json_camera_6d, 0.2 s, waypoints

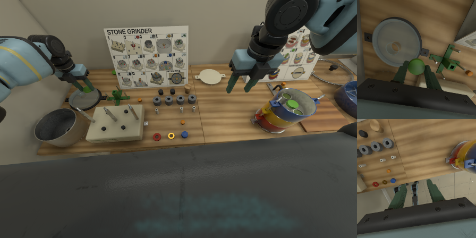R 202 -103 401, 0 49 87, 100 -5 3, 52. L -468 -157 607, 0 50 87, 99 -10 5, 41. Base. Head -6 60. Camera 553, 0 -50 -87
{"right": {"position": [0.202, -0.103, 0.401], "rotation": [-0.062, -0.868, 0.492, 0.998, -0.054, 0.032], "gripper": 0.052}, "left": {"position": [-0.468, -0.157, 0.607], "rotation": [-0.110, -0.863, 0.494, 0.994, -0.096, 0.053], "gripper": 0.041}, "base": [0.000, 0.000, 0.000], "head": [-0.101, 1.051]}

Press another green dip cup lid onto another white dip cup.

{"right": {"position": [0.203, -0.103, 0.401], "rotation": [-0.062, -0.868, 0.493, 0.998, -0.053, 0.032], "gripper": 0.052}, "left": {"position": [-0.467, -0.157, 0.607], "rotation": [-0.109, -0.862, 0.494, 0.994, -0.095, 0.053], "gripper": 0.031}, "base": [0.001, -0.006, 0.000], "head": [-0.099, 1.050]}
